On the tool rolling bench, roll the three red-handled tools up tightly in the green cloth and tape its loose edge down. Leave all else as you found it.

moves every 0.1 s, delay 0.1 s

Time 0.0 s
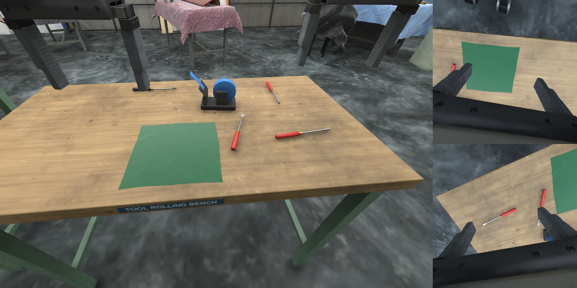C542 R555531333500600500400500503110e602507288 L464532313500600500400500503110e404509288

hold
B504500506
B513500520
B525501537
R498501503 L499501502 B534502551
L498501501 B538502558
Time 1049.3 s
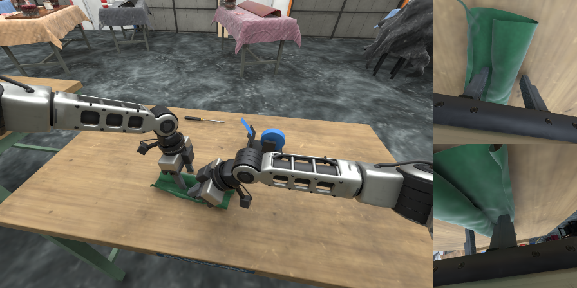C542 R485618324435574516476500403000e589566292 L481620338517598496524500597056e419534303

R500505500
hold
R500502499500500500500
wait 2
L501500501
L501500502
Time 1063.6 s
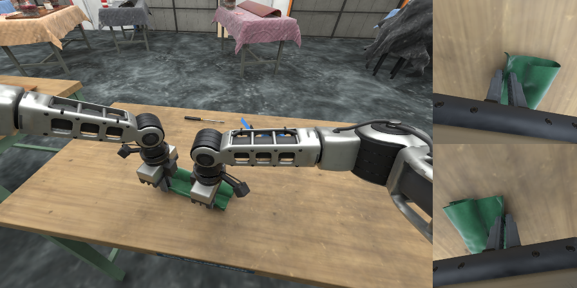C542 R500620317500600500465500406007e570553303 L467620330500600500535500594004e412530299

L501499500
hold
hold
hold
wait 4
R499500495 L498501495
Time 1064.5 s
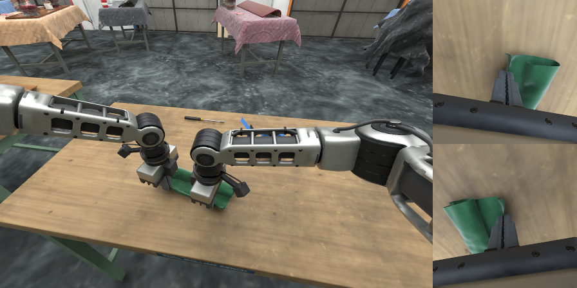C542 R500620317500600500465500406002e570553303 L467620330500600500535500594002e412530299

R497500490 L495501490
R496500489 L494500489
R495500490 L496500490
R496500491 L497500491
R496500491 L497500492
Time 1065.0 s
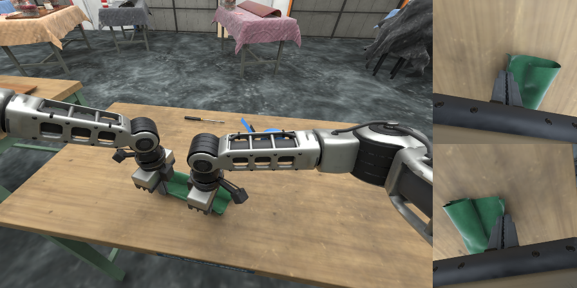C542 R498620312500600500465500406002e569554303 L465620325501600500535500594002e408530296

R497500492 L497500492
R497501494 L497500493
R498501494 L497499495
R498500494 L498499495
R499500496 L499500496
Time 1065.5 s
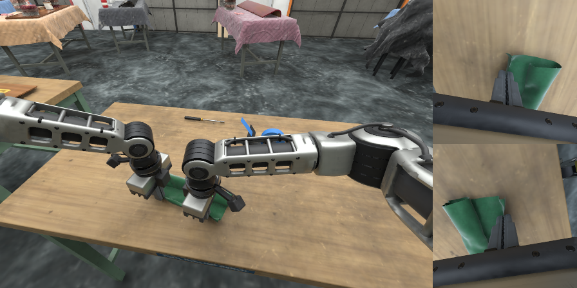C542 R497620308500600500465500406002e568554302 L464620321501600500535500594002e406529295

R499500497 L499501497
hold
R499500499 L500500499
R500498499 L500498500
R500497500 L500496500
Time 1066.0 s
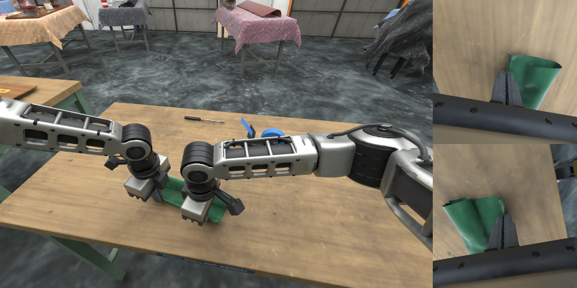C542 R497620307500600500465500406002e568555302 L463620320500600500535500594002e406529294

R500495501 L500494500
R500494502 L501494501
R501493502499500500500 L501494502499500501500
R501493502498500501500 L501494502498500501500
R501493503498500501500 L501493503498500501500
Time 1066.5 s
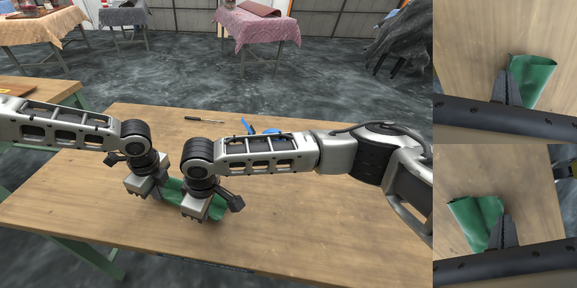C542 R497617307500600499465499406002e569553303 L464617321500600499535501594002e406528294

R502493503498500501500 L501493503498500501500
R502494503497500501500 L501493504497500501500
R502494504497500501500 L501493504497500501500
R501494504497500501500 L502494504497500501500
R501494504497500501500 L502495505497500501500
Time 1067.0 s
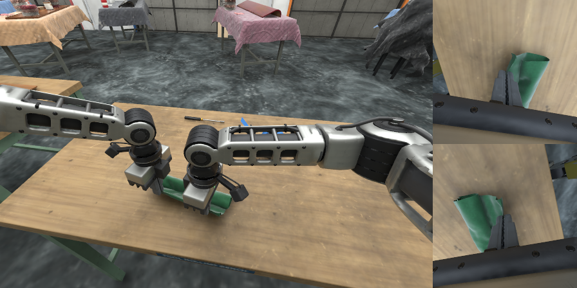C542 R498613309498600494465494406002e570552303 L464613323498600494535506594002e408526296

R502495504497500501500 L502495505497500501500
R502495505497500501500 L501496504496500501500
R502496505497500501500 L502496505497500501500e508496504
R503497505497500502500e503498501 L502497505497500502500
R503497505496500502500 L502497505496500502500
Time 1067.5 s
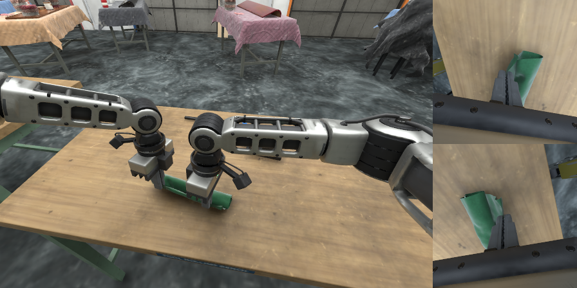C542 R499610312496599488466487407002e572551303 L465610325496599488535513593002e412525298

R502497506496500501500 L502498505496500502500
R501498505496500501500 L501498505496500502500
R502499505496500502500 L502498506496500501500
R503499506496500502500 L502499506496500501500
R502499506495500502500 L502499505496500502500
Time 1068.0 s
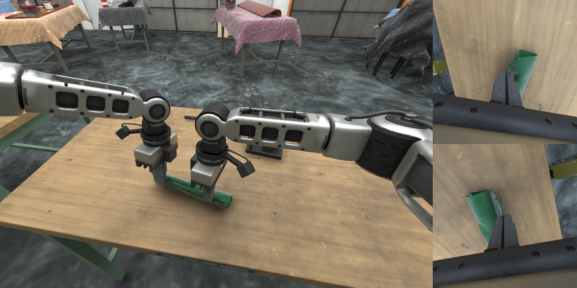C542 R500608315492598481466479408002e573551303 L466608328493598480534521592002e417526301

R502499505496500502500 L502499505496500502500
R502499504496500501500 L502499505496500502500
R502500505495500501500 L502500505496500502500
R502501505495500502500 L502501505495500502500
R502501505496500502500 L502501505495500502500
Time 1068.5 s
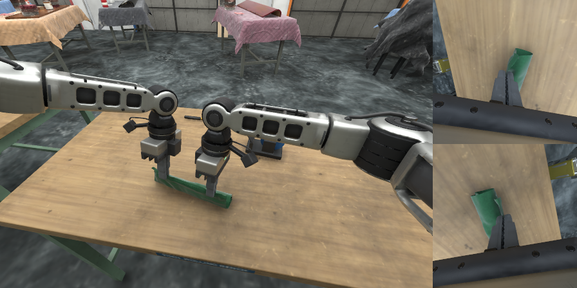C542 R501608318490595472467470411002e572552303 L467608331490595472533530590002e423528304

R502501505496501502500 L502500505495500502500
R502502505495500502500 L502501505496500502500
R502502505495500502500 L502502504496500502500
R501502505495500502500 L502501504495500502500
R501502504495500502500 L501501504495500501500
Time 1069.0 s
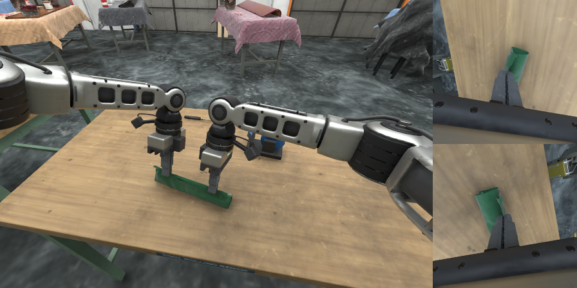C542 R502609321486592464468461414002e570554302 L468609334486592463532539586002e430531306

R501502503495500502500 L501502504495500501500
R501502503496500501500 L501502503495500502500
R501502503496500501500 L501503503496500503500
R501502502495500502500 L501503502496500502500
R501502502495500502500 L501503502495500502500
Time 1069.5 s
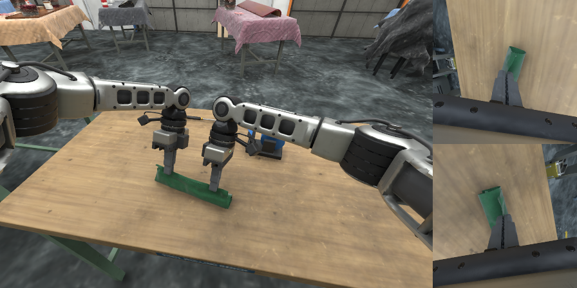C542 R502610322483588455469452418002e568555302 L469610336483588455530548582002e437535308

R500502502495500502500 L501503501495501502500
R500502501 L501502501
hold
hold
hold
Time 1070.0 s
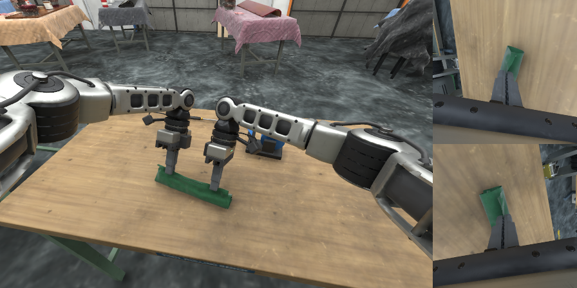C542 R503611323481585450471447420002e566556302 L469611336481585451530553579002e441538309

R500501501498500501500 L500501500498499501500
R500502502497500501500 L500502500496499501500
R501503502496500501500 L501502501496500501500
R501504501496500501500 L501502502497501501500
R501504501497500502500 L500502501496500502500
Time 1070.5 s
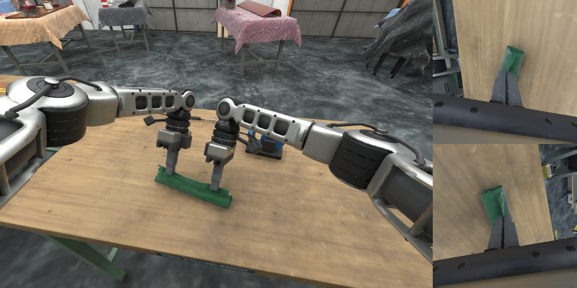C542 R503612324480582446471443423002e564557302 L470611337481582446529557577002e445541309

R501503502497500502500 L500502501496500502500
R501503502496500501500 L500502502497500502500
R500503501496500501500 L500502501497500501500
hold
R500500500
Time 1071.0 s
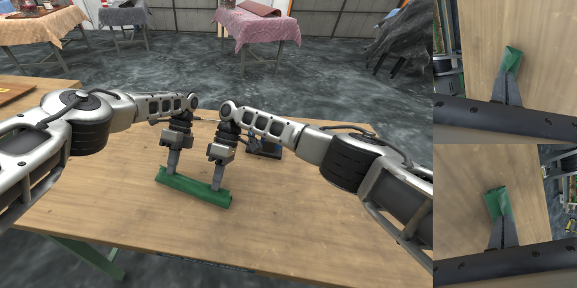C542 R503614324478578441473437427002e560558302 L470613337479578441527563573002e452545308

hold
hold
R501500501
R501501502 L500500501
R501501502 L501501502
R500501501
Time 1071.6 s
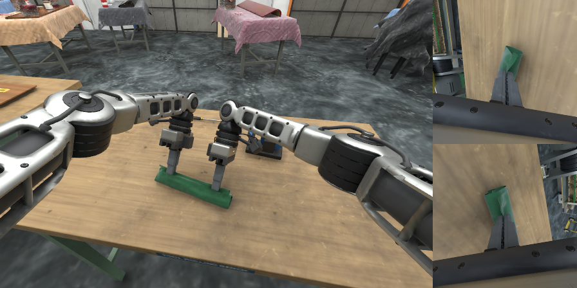C542 R504614325478578441473437427002e560558302 L470613338479578441527563573002e453545308

R501501502 L500501501
hold
hold
hold
R500500500500500500514
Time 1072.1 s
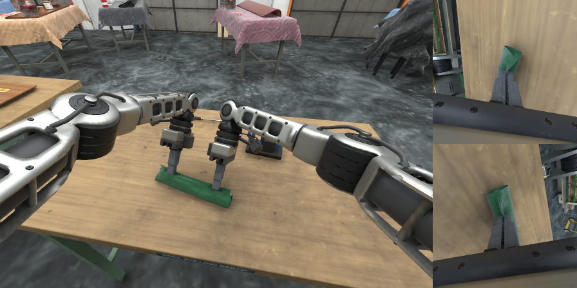C542 R504614325478578441473437427002e559558302 L470613338479578441527563573002e453546308

R500500501500500500505
R500500501500500500493
hold
R500500500500500500505
hold
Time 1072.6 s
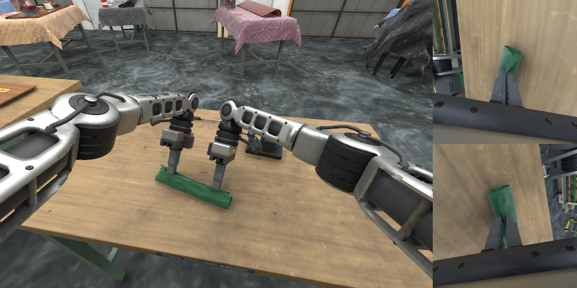C542 R504614326478578441473437427012e559558302 L470613338479578441527563573002e453546308

R500499501
R501497502
R501495503
R502494505
R503493506500500500504
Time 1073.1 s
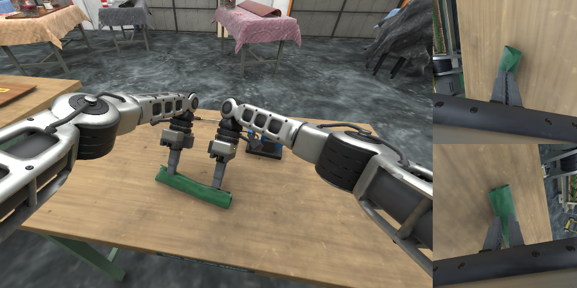C542 R504612327478578441473437427012e558557302 L470613338479578441527563573002e453546308

R502492505
R502491505503500499500
R502492505507500497500
R503493506511500496505e516489503
R503492506512500495500
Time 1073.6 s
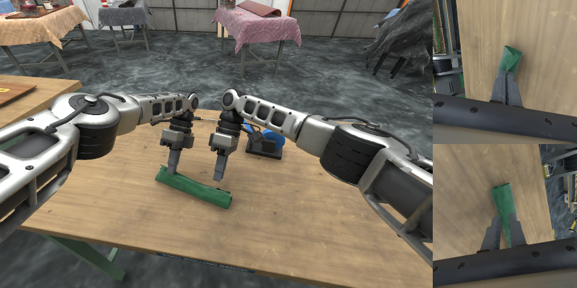C542 R506608330481584449471446421021e562553303 L470613338479578441527563573002e454546308

R502490506512500495500
R501489505512500496500
R501491504509500497500
hold
R500500500500500500506
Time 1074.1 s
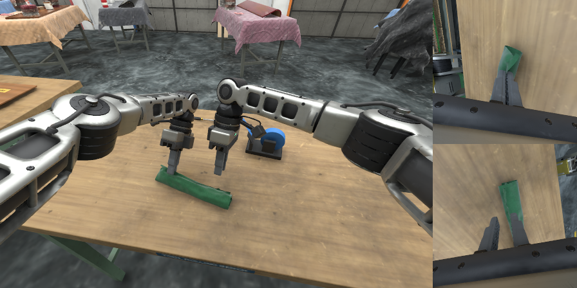C542 R506603333487593465468463413021e568548304 L470613338479578441527563573002e454546308

R500500500500500500500
R500500500500500500496
hold
hold
hold
R502496499502502499500 L500500500499500500514
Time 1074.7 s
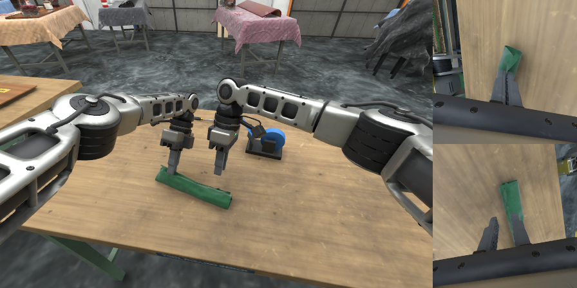C542 R506604332487593465468463413024e568548304 L470613338479578441527563573002e454546308

R504491499503505498500 L501501500499500500507
R505489500504505498504 L501501500
R505490500504505498500 L500500500
R504490501504505498497 L500499500500500500505
R504490501504505498500 L500499501501500500507
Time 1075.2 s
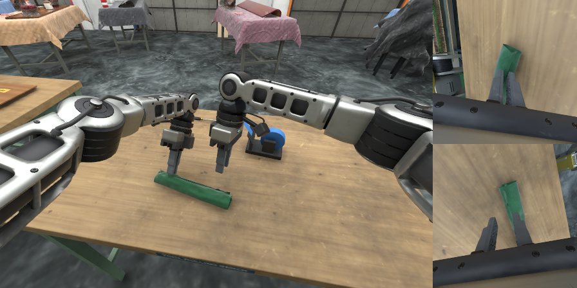C542 R509599332487595472459469414028e573545304 L470613338479577440527563573007e455547308

R504491501504505498500 L501499502
R504492501504505498500 L501497503502500500500
R503493501504505498500 L502496504502500499500
R502493502504505498503 L501494505502500499504
R502494502503505498500 L502494504502500499500
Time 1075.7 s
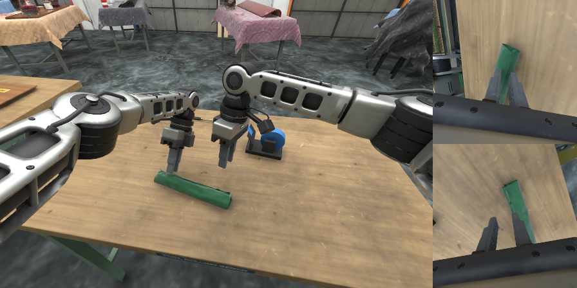C542 R510594333488598481450478416028e577542304 L470612340479579443528561574019e454545308

R502496502504505497495 L502494504503500499506
R501497502506507496500e503491500 L501495502505499495500
R501497504507508495497 L501496500507497491507e466480502
R502497505508509495500 L502495497507496489500
R502498505508509495500 L503495495507496489506
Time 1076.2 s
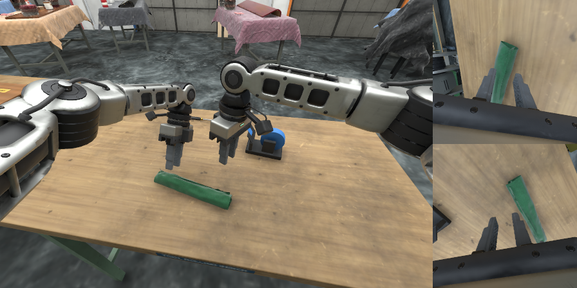C542 R511593335494600493438491422026e578539304 L471610341488586450531551580031e442538309

R503498506508509495500 L503495493508496489500
R502497507508509495500 L502495493508496489507
R502497508508510494500 L502496493508496489500
R502497509508510494500 L503498493507497489504
R503497510508509495500 L504499494505498488500
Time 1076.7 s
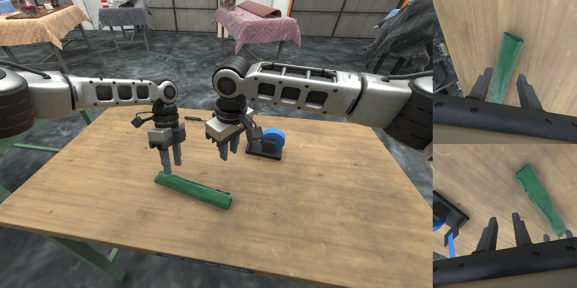C542 R512591339504599509425509435026e576535304 L473607337510593464533531589049e422533304

R504498510508509495504 L504500494503498487504
R504497511508509495500 L504500494502498486500e478503489
R503496511508509495497 L503501494502498486505
R504497512508509494500 L504501493502498487500
R504498512508509494500 L505502493502498487504
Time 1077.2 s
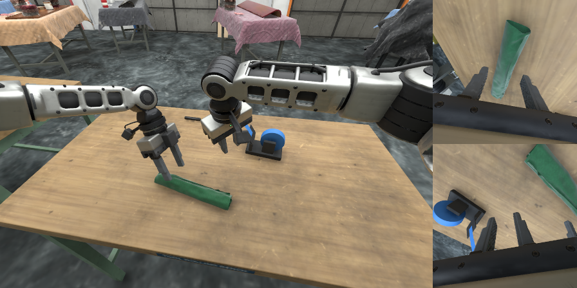C542 R514590345517596523416526452027e571533305 L475608333534589471536516592057e410536297

R503497513508509495500 L505502494503498486500
R503497514508509495500 L504503494503499486505
R503498514508509495500 L504504494502499487500
R502499514508509494500 L504504495502498488500
R503498515508510494504 L503502497501499492500
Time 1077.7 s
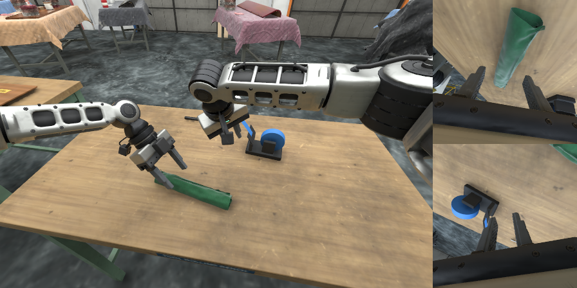C542 R516589352531589533413541472027e564532306 L478609330557579477535502594066e401543290

R503497516508509495500
R503497517509509495497
R503498517509509495500
R502498516508509495500
R502498516508509494500
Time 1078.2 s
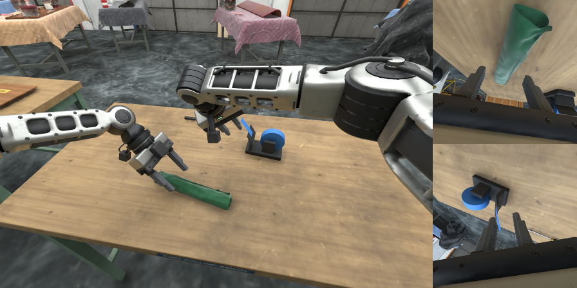C542 R518587361546579539415552495028e554533305 L478609330560576477535500594066e401544290

R502499518508509494500
R502499519508509495500
R501499519508509495500
R501498518508508495505
R500498510505505497500
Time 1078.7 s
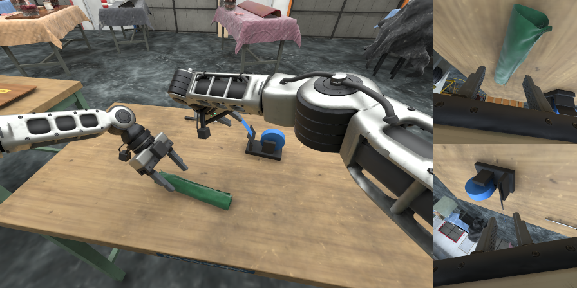C542 R518586371561568541422559519029e536537301 L478609330560577477535500594066e401544290

R500499503502501499496
hold
hold
hold
hold
R501501501 L501506499
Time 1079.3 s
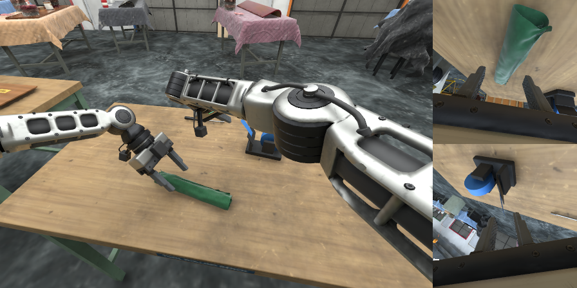C542 R519586373563565541423560523030e535538301 L478609330560576477535500594066e401544290

R503503501500500500503 L502512498500500500504
R504504501 L502514498
R504503502500500500497 L501513499e502503502
R504503502e501500501 L500511500
R503502501 L500509501
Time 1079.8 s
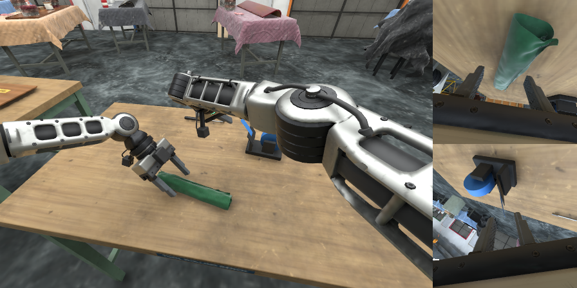C542 R520587374563565541423560523028e536538301 L479615329560576477535500594070e402545291

R503502501 L501508500
R503504501 L501507499
R503503502 L500505500
R503503502500500500503 L500503499
R503503501 L499501498
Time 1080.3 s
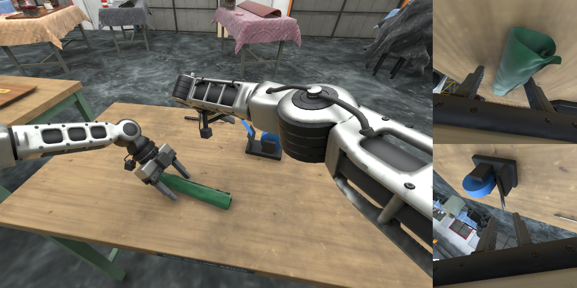C542 R522589375563565542423560523028e537539301 L479619329560576477535500594070e403547291

R503502501500500500495 L498500497
R502501501 L499500497
L499500496
L498499496
L498499497
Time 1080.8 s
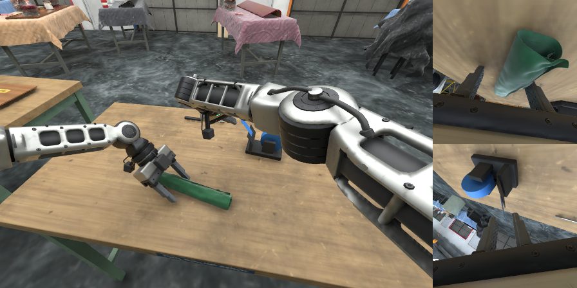C542 R523590375563565542423560523026e537539302 L478619327560577477535500594070e402547290

L499499497
L499499497
L499498498
L499498498
L499498497
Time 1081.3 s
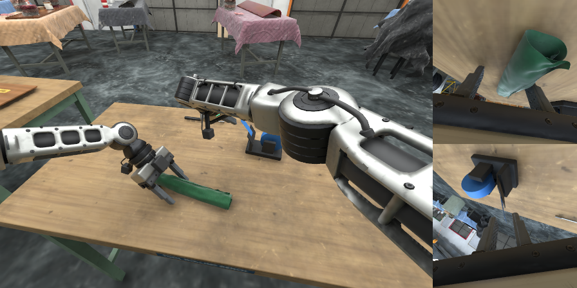C542 R523589375563565542423560523026e537539302 L478618326560577477535500594070e401547289

L499498497
L499497498
L499497498
L500497498
L500497499
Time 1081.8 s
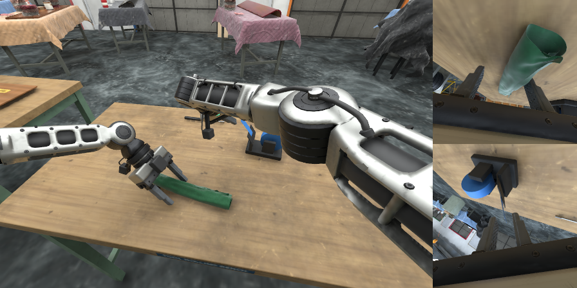C542 R523589375563565542423560523026e537539302 L477617324560577477535500594070e399546288

hold
hold
hold
hold
R502503501500500500503 L501500501
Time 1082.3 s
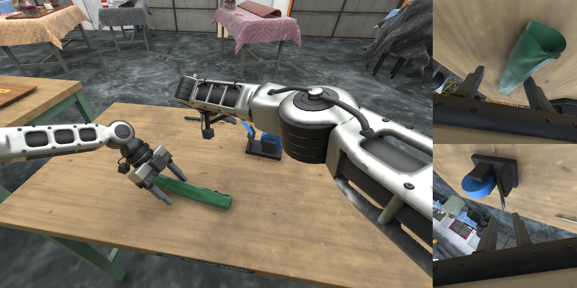C542 R523589375563565542423560523026e537539302 L477616324560576477535500594070e399546288

R504505502 L501500503
R505505503 L501501504
R504504503500500500493 L502501503
R503504503 L501501503
R502504503500500500496 L501501503500500500504
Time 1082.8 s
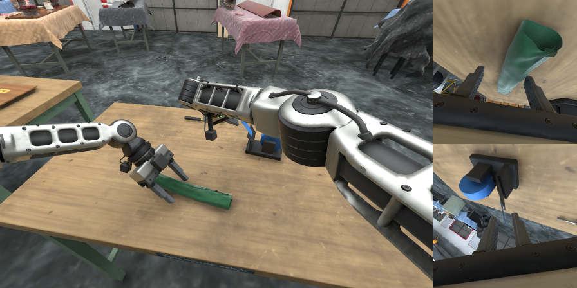C542 R525592377563565541423560523022e537541302 L478617326560577477535500594070e400546289

R502503502 L501501503
R502502501 L502501502
R502501501 L502501502
R501501501500500500494 L501502503
L500502503
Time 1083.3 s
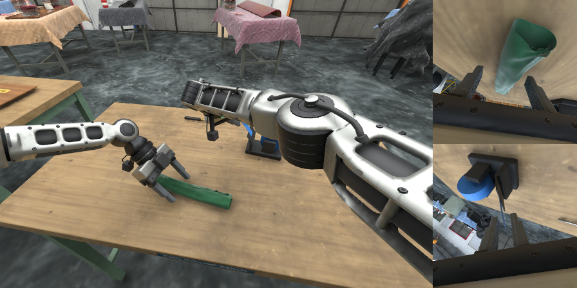C542 R526593378563565541423560523015e537542301 L479617327560576477535500594074e402547290

R500500500500500500495 L500502502500500500505
R500500500 L501502502
L501502502500499500496
hold
hold
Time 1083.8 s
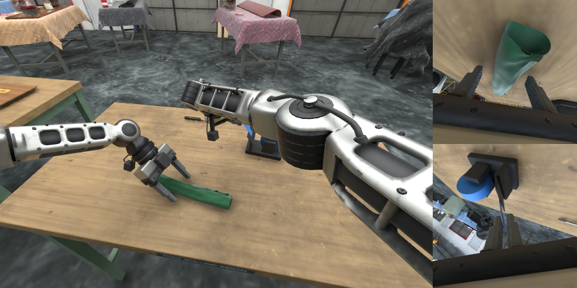C542 R526593378563565541423560523009e537542301 L479618328560576478534500594076e403548290

hold
R500500500500500500503
R500500500500500500503
R500500500500500500495
hold
hold
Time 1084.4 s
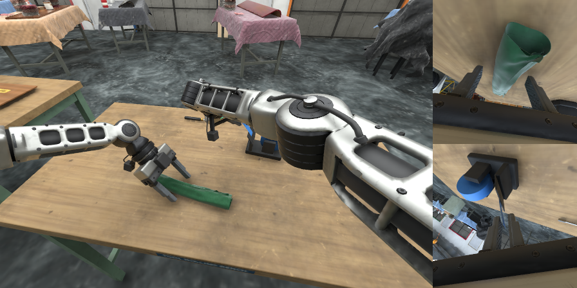C542 R526593378563565541423560523004e537542301 L479618328560576478534500594076e402547290

hold
R500500500500500500495
hold
hold
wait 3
R502499499501500505500
